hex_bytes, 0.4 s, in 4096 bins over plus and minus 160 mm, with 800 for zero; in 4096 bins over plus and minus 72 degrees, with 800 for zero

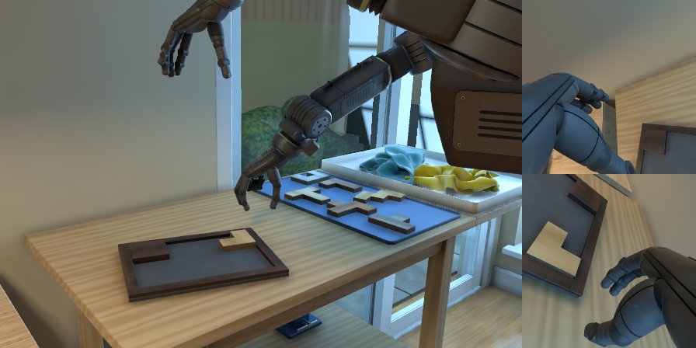R 0 335 955, 0 100 -1, -100 0 -9, 41, tips 13 12 105, 20 66 105, 5 66 105, -9 34 55, -18 33 50. L -97 60 814, 0 100 0, 88 0 -47, 81, tips 13 10 103, 18 -89 104, 3 -90 105, -11 -90 102, -24 -88 86. Base. Camera 1204, 0 27 96, 100 -1 0

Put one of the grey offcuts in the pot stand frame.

2FE5AF7E47FE7F99B47588007EF7F38008198007F98178008008008007FE7F27FF800800800800800800000800800800800800800800800800800800800800800800800800800
